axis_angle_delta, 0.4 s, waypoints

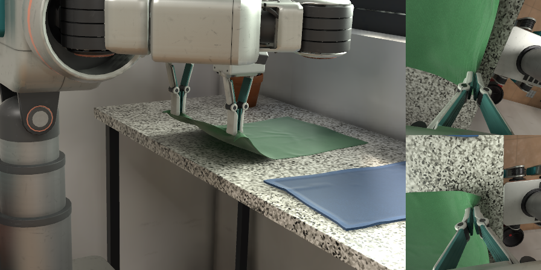R 436 -147 76, -3 0 -100, -99 -11 3, 2. L 411 63 75, -3 -1 -100, -99 -11 4, 2. Camera -355 -1319 443, 50 82 -26, 86 -51 3

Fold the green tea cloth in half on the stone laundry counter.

right position: -8.6 4.2 4.8; rotation: -0.09 0.99 -0.13 5.5; gripper: 0.2
left position: -8.2 4.3 4.9; rotation: -0.02 0.99 -0.16 5.4; gripper: 0.0
